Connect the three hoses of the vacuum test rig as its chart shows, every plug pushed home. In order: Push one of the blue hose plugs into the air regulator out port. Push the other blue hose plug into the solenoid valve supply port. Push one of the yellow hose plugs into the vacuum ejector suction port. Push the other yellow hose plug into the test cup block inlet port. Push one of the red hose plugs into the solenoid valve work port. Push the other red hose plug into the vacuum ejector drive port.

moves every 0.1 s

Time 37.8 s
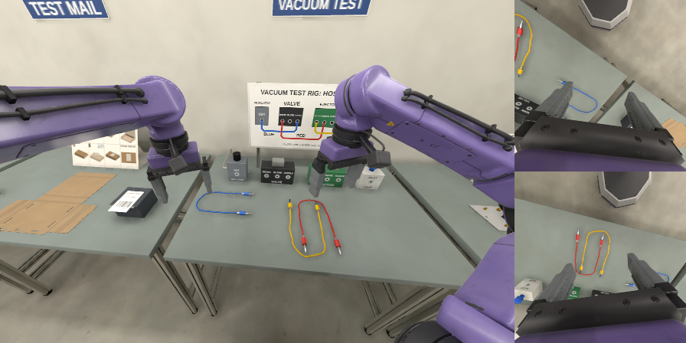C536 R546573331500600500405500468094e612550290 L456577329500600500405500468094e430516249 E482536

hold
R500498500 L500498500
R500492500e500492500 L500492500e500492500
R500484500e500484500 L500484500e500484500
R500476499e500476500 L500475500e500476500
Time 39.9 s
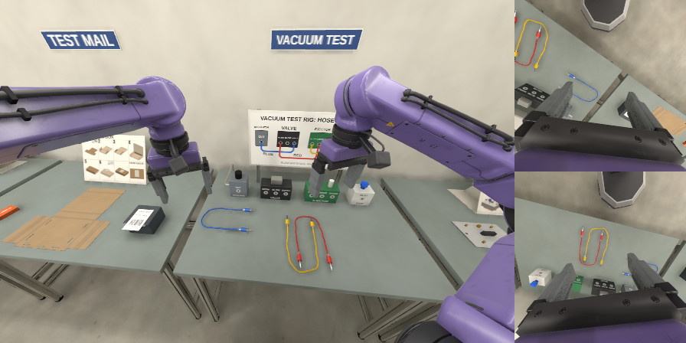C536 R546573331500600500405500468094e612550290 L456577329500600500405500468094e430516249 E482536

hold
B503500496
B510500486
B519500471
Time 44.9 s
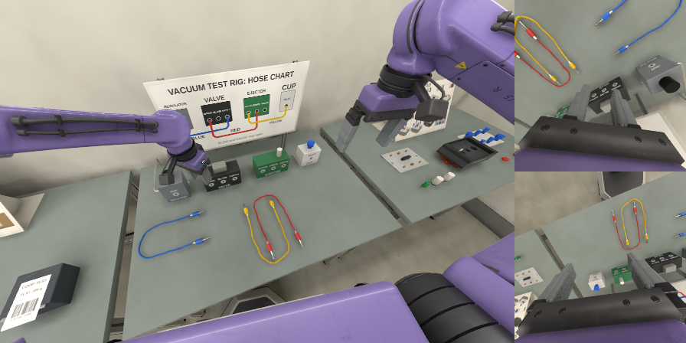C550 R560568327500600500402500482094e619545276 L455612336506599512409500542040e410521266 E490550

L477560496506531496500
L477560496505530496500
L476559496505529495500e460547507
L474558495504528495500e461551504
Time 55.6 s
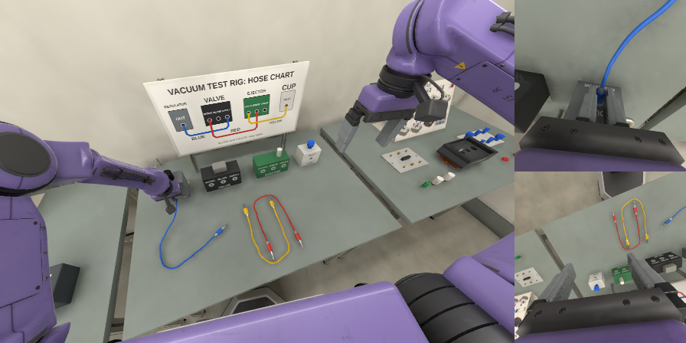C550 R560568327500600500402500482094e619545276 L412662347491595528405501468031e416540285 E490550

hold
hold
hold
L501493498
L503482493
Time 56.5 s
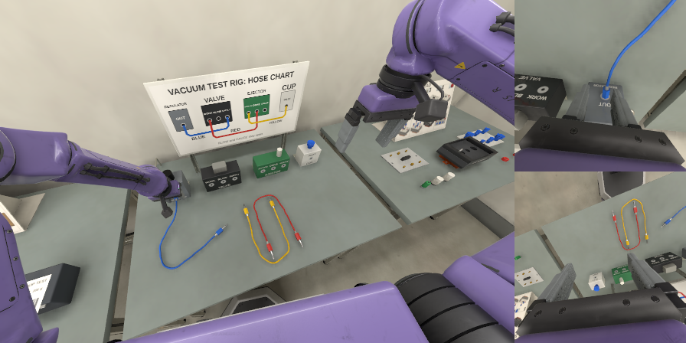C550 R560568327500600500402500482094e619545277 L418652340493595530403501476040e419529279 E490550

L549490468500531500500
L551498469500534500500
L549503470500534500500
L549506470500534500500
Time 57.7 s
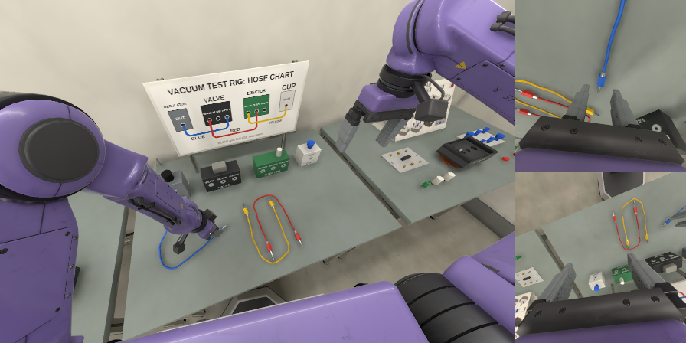C550 R560568327500600500402500482094e619545276 L460660313521595522427500569040e445527280 E490550

hold
hold
hold
L500501500
L500509500e505508505
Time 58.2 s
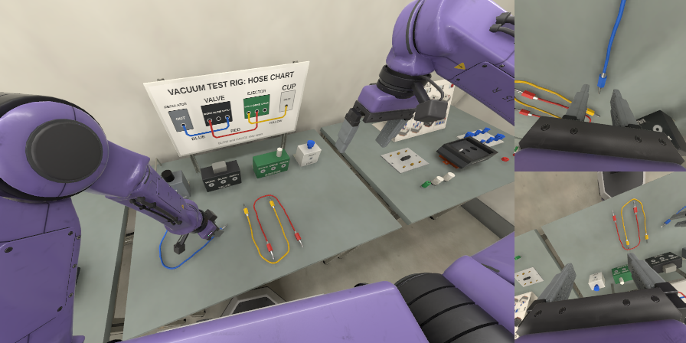C550 R560569327500600500402500482094e619545276 L461661313521595522428500569040e446527280 E490550

L500518500e509515510
L500524501501500499500e510521514
L500525502e509522514
L499520501e505519512
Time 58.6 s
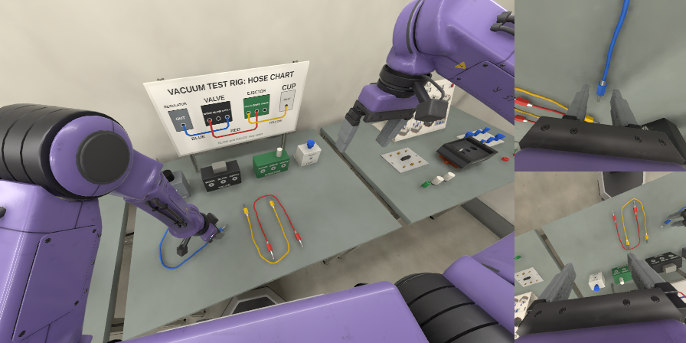C550 R560568327500600500402500482094e619545276 L461668313522595522428501569040e449534285 E490550

L499515500e503513508
Le501507504
L500503500
hold
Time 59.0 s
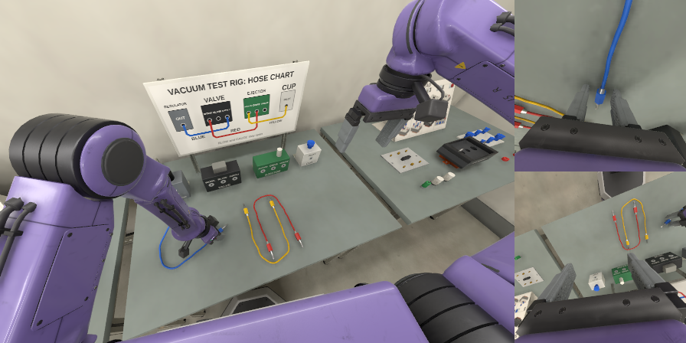C550 R560568327500600500402500482094e619545276 L461672313522595522428500569040e449537287 E490550

L500500500500500500487
hold
hold
L500500500
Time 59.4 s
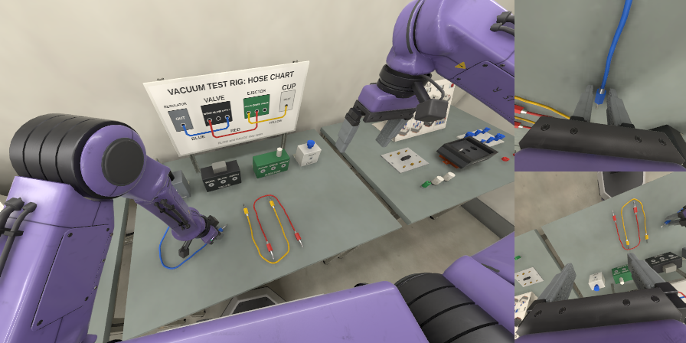C550 R560568327500600500402500482094e619545276 L461672313522595522428500569027e449537287 E490550

L500500500500500500473
hold
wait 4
Le492500501
Le480500503
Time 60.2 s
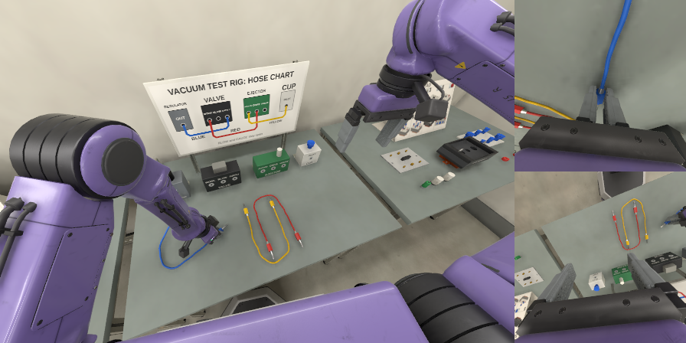C550 R560568327500600500402500482094e619545276 L461672313522595523428500569017e449537287 E490550

Le470501504
Le468501504
Le471502503
Le475503502
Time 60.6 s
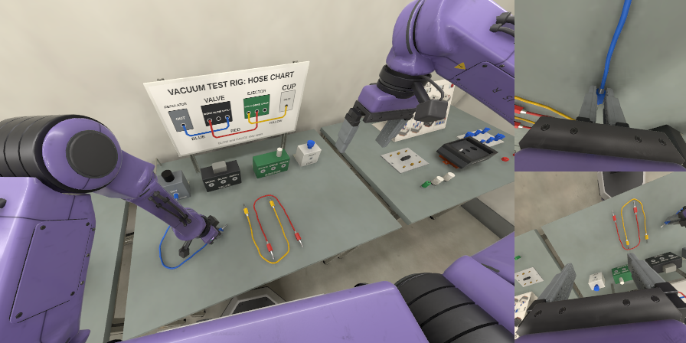C550 R560569327500600500402500482094e619545276 L461673313522595523428500569017e439538288 E490550

Le478503501
Le480504500
Le481504500
Le481504500
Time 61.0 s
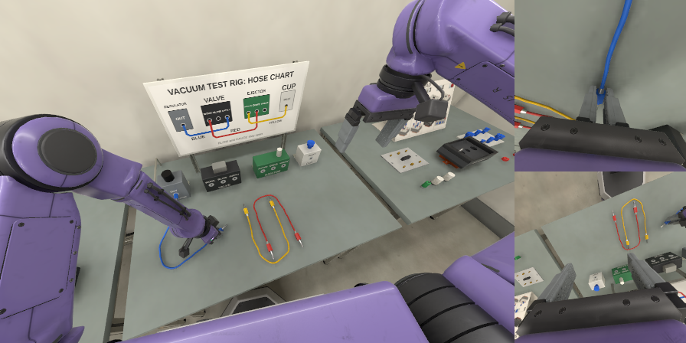C550 R560568327500600500402500482094e619545276 L461672313522595523428500569017e431539288 E490550

Le480505500
Le480506500
Le479506499
Le478508499
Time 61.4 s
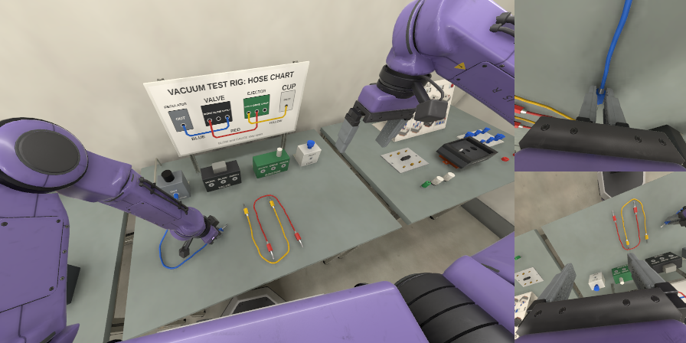C550 R560569327500600500402500482094e619545276 L461672313522595523428500569017e424541288 E490550

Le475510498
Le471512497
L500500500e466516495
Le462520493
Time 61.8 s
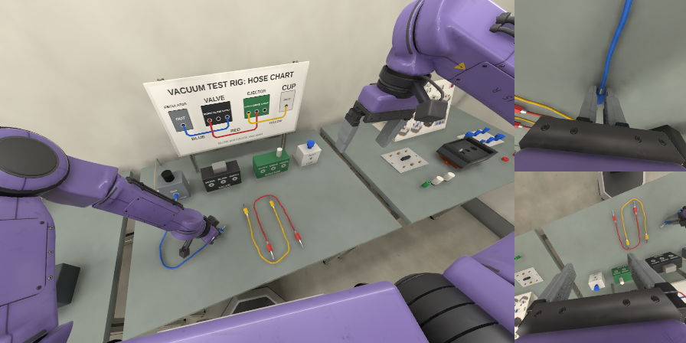C550 R560569327500600500402500482094e619545276 L461672313522595523428500569017e414545287 E490550

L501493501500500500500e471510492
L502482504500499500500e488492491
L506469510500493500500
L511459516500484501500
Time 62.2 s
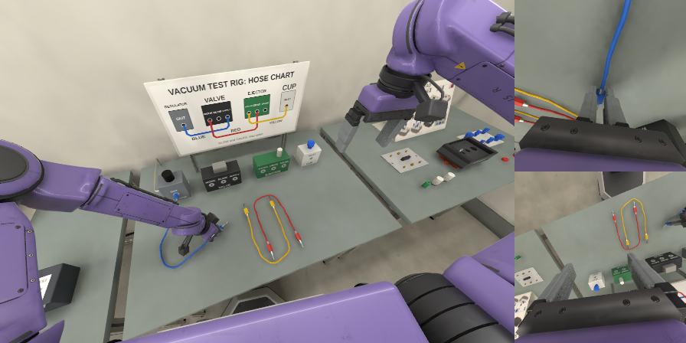C550 R560568327500600500402500482094e620545276 L462667315522595523426501567017e409544284 E490550

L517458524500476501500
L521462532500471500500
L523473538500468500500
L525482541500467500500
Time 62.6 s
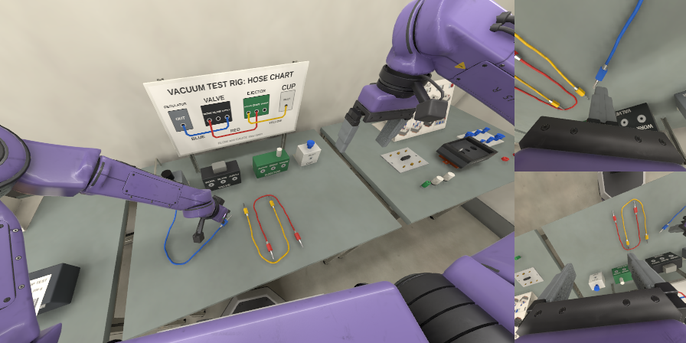C550 R560568327500600500402500482094e619545277 L468653325512595529408500539000e416535283 E490550

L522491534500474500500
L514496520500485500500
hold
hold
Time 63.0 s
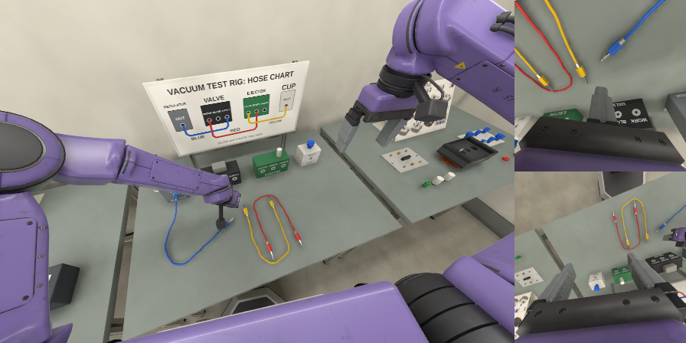C550 R560569326500600500402500482094e619545276 L474651334505595530401500517000e423537286 E490550

hold
L497503496500504500540
L496506493500508500500
L494509488500513500500
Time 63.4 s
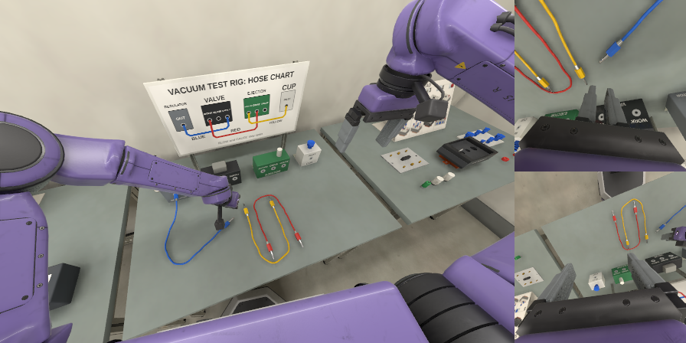C550 R560568327500600500402500482094e619545277 L473652333505595530402500519018e423537286 E490550

L493510486500516500500
L492510485500519500500
L492511484500520500500
L492511484500521500500
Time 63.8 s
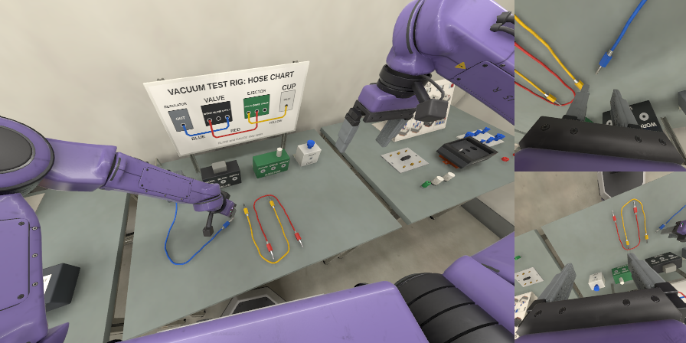C550 R560568327500600500402500482094e619545277 L471655329511595529408500538040e419538285 E490550

L492511484500521500500
L492510486500519500500
L493509487500516500500
L494508489500511500500
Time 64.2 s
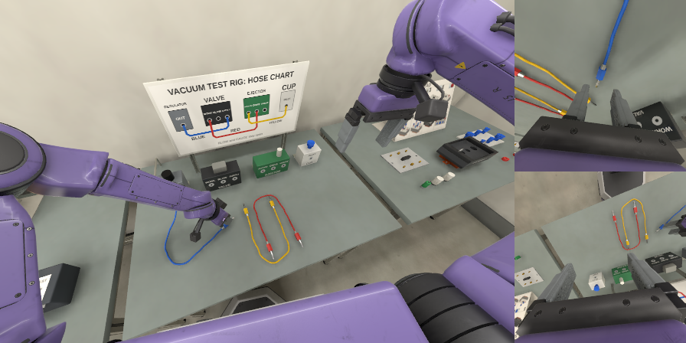C550 R560568327500600500402500482094e619545276 L468659323518595525420499560040e415539284 E490550

L496506491500508500500
L497504495
hold
hold
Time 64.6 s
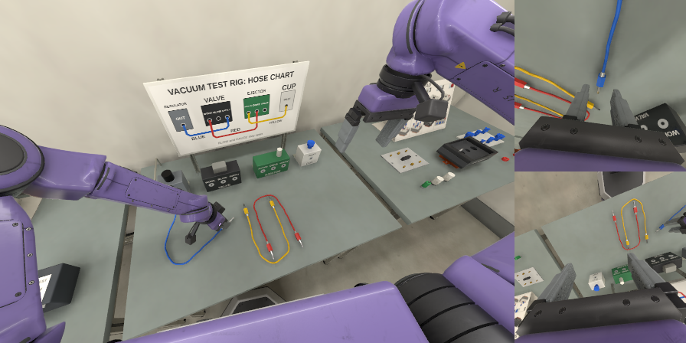C550 R560568327500600500402500482094e619545276 L467661320521595523426500567040e414539284 E490550

hold
L500509500
L500518500
L500525499499501499500
L500525500
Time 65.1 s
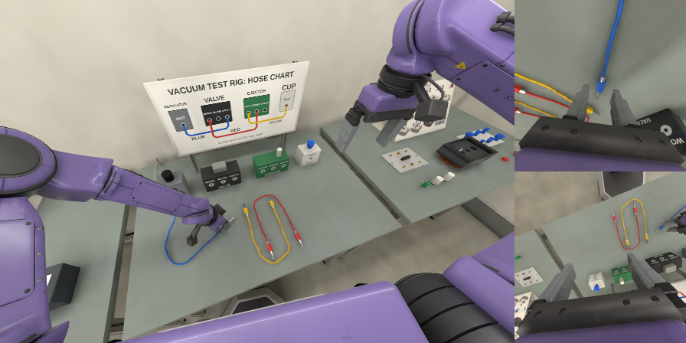C550 R560568327500600500402500482094e619545277 L467666320521595523426500567040e414543287 E490550

L500520500
L500515499
hold
L500503500
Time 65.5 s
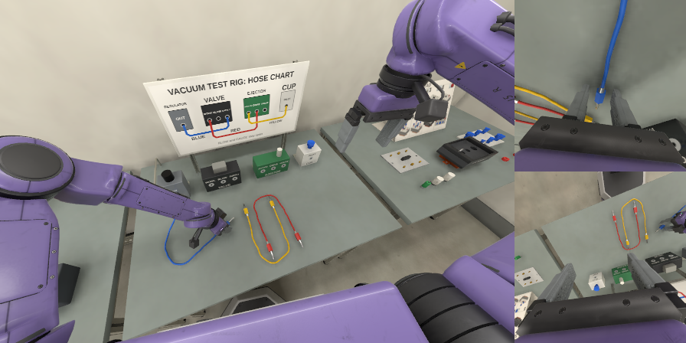C550 R560568327500600500402500482094e619545276 L467672320522595522427501568040e414549289 E490550

hold
L500500500500500500487
hold
hold
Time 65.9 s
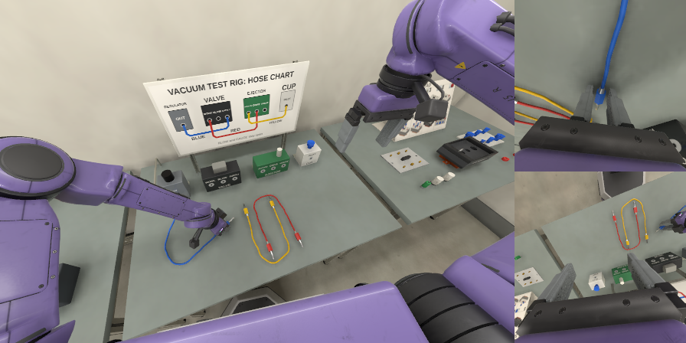C550 R560568327500600500402500482094e619545276 L467672320522595522426501568027e414549289 E490550

hold
L500500500500500500473
hold
hold
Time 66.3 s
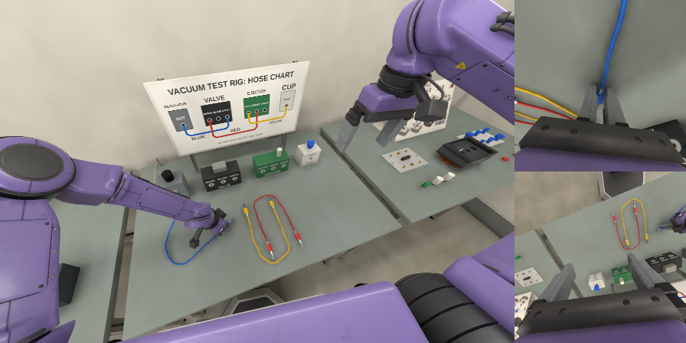C550 R560568327500600500402500482094e619545276 L467672320522595522426501568016e414549289 E490550

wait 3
L502490503
L505480507500498500500
L509471514500490500500e511478494
L512469519500480500500e510483495
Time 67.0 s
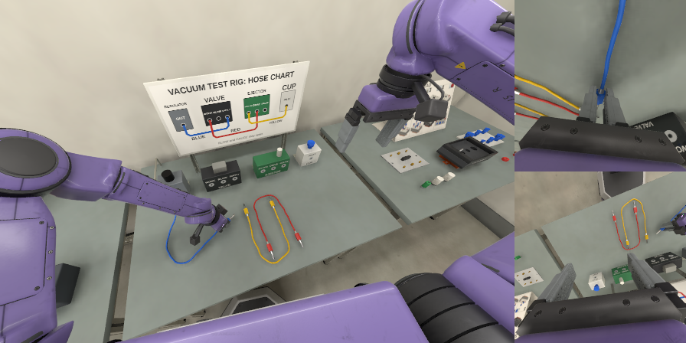C550 R560568327500600500402500482094e619545276 L468667323521595523424501565016e417544288 E490550

L515472524500473500500e511489498
L516478528501470500500e516495502
L517486530501469500500
L517492530500469501500
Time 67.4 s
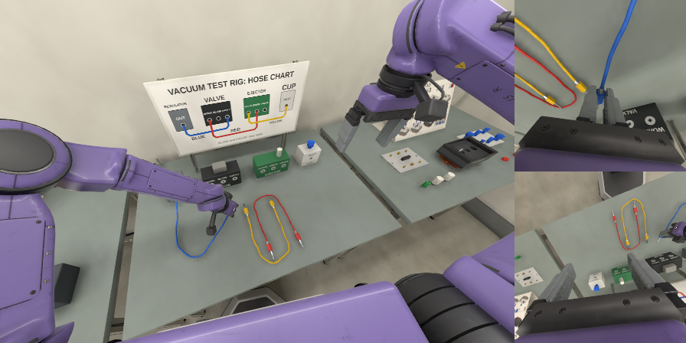C550 R560568327500600500402500482094e619545277 L474658332511595529406500535016e421541288 E490550

L517496531500469500500
L516499532500469500500
L514502534501469500500
L511504535501470501500
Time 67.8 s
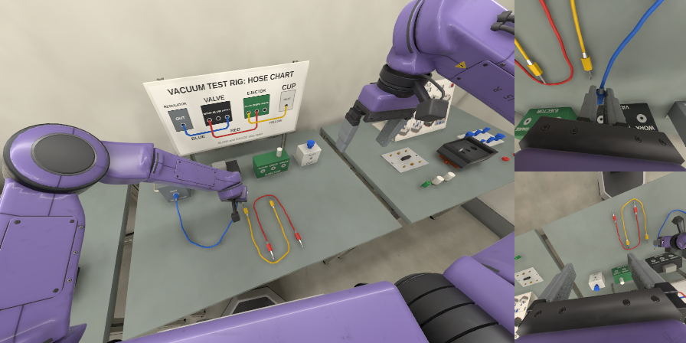C550 R560568327500600500402500482094e619545276 L479657342501595531400500501016e431546292 E490550

L507507535501473500500
L502509532501479500500
L497509526501487500500
L495508519
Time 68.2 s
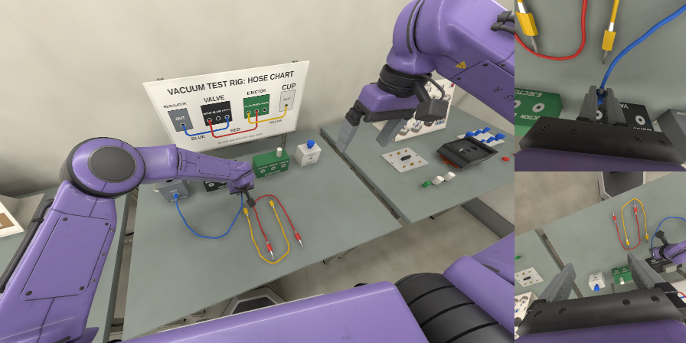C550 R560568327500600500402500482094e619545276 L481660354490595530405500470016e438555295 E490550

L496505511
L498502505
L499500501
hold
hold
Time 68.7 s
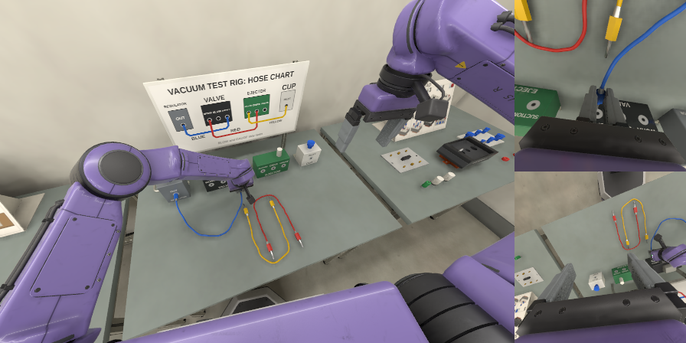C550 R560568327500600500402500482094e619545276 L480662358489595530405500468016e438557296 E490550

hold
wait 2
L498500501
L496499502499500499500
L494499504
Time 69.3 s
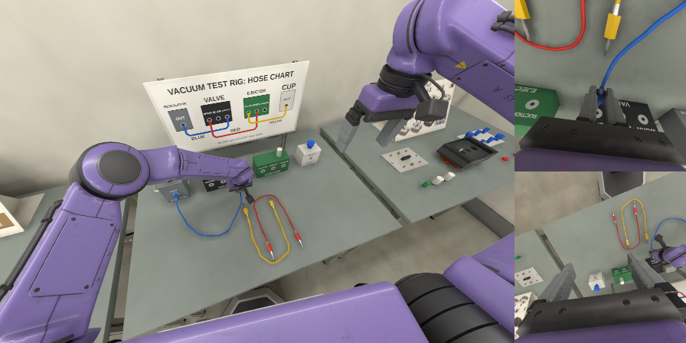C550 R560568327500600500402500482094e619545276 L479662358490595530405500468016e438557296 E490550

L494499506499499499500
L495500508
L496500510
L496500512
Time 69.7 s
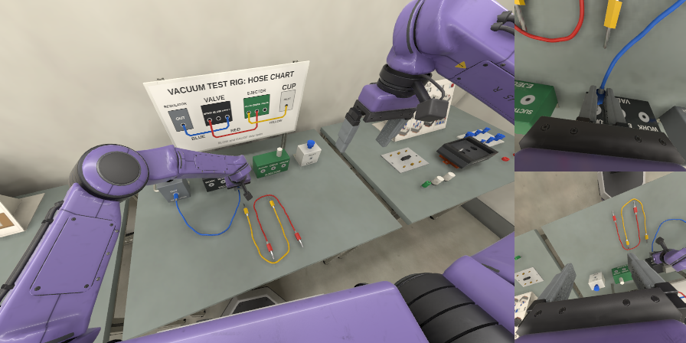C550 R560568327500600500402500482094e619545276 L477662361490595529405500467016e437559296 E490550

L496500512
L496500512
L496499512
L496500512
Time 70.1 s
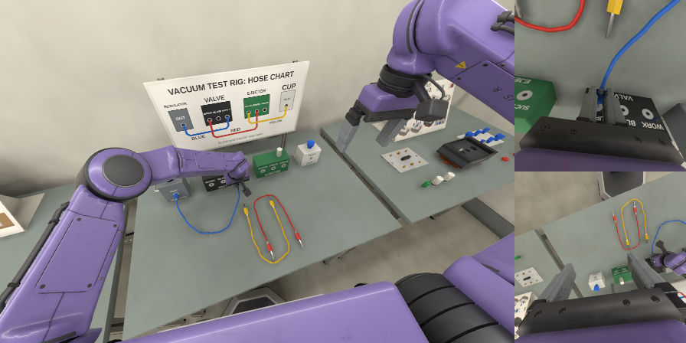C550 R560568327500600500402500482094e619545277 L476662365490595528406500467016e437561297 E490550

L495500515
L494500517
L494499517
hold
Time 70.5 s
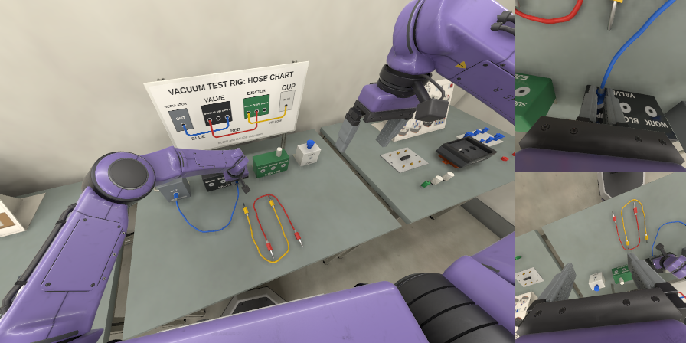C550 R560568327500600500402500482094e619545278 L475662369490596527406500467016e437564298 E490550

L495499513
hold
hold
hold
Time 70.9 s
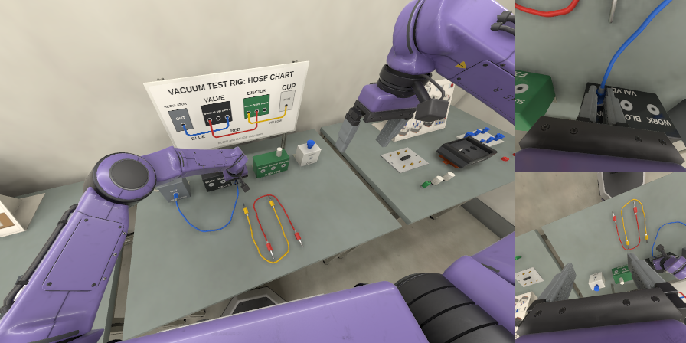C550 R560568327500600500402500482094e619545277 L474662369491596528405500467016e437565298 E490550

L499499503
L500499501
L500499499
L501499498
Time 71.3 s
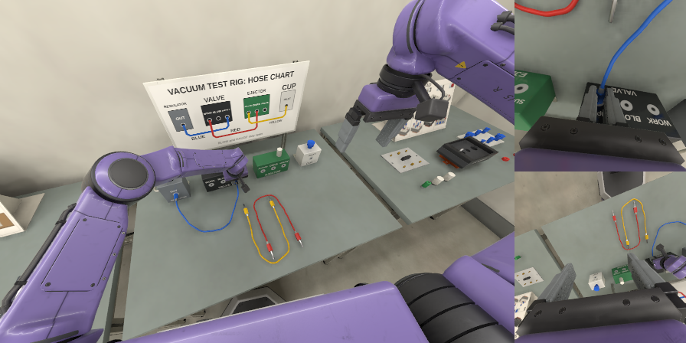C550 R560568326500600500402500482094e619545276 L475662369490595529405500467016e437564297 E490550

hold
hold
hold
R493508499501500500460 L501499498500500500524
R486518500502499500460
